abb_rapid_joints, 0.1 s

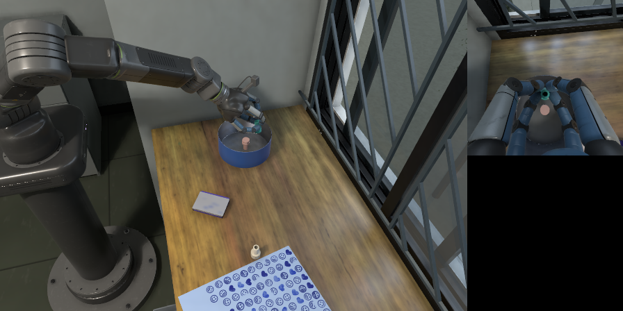R joints -126 -48 -119 106 74 -31 33, 666 -78 863, 70 -9 -71, -58 -64 -50, 14, tips 0 -14 144, 13 0 143, 3 16 145, -16 -3 145. Camera 395 -815 1540, 18 66 -73, 97 -25 0
MoveAbsJ [-126.0,-48.4,-119.0,106.3,74.4,-30.9,33.0], vmax, fine, tool0;
g_MoveTo 13.6;
Set_thumb [0.0,-13.6,144.3];
Set_index [12.5,-0.1,143.2];
Set_middle [2.7,16.0,145.2];
Set_ring [-16.0,-2.5,145.4];

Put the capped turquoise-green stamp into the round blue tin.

MoveAbsJ [-126.2,-48.8,-119.3,106.4,73.3,-30.9,33.9], vmax, fine, tool0;
g_MoveTo 0.0;
Set_thumb [0.0,-13.5,144.3];
Set_index [11.6,-0.1,143.4];
Set_middle [0.5,11.4,143.5];
Set_ring [-11.1,-0.3,143.6];
